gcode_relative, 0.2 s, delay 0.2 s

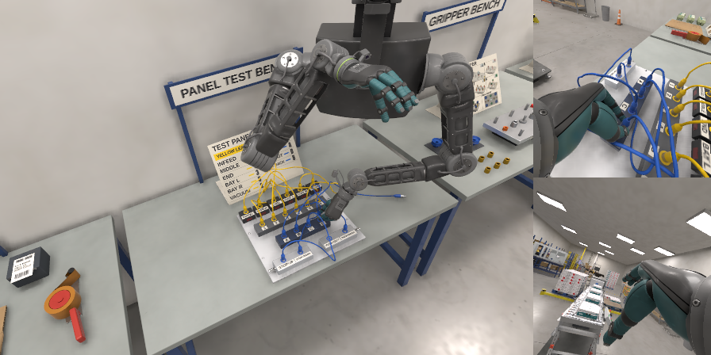R 439 58 738, 47 60 -65, 63 28 72, 96, tips 15 -12 123, 21 106 124, 4 106 125, -13 107 122. L 195 -116 80, -24 -56 -79, -97 9 23, 2, tips 12 -34 124, 17 -56 125, 7 -46 63, -10 -44 56. Base. Camera 1067 -33 1109, -70 -24 -68, -25 97 -9

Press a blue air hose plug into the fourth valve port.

T2 G91 G1 X-0.1 Y1.4 Z3.6 A-4.7 B-1.6 C0.1 S0.0
T2 M100 (thumb) -0.4 4.4 2.9
T2 M100 (index) -1.1 -4.2 3.1
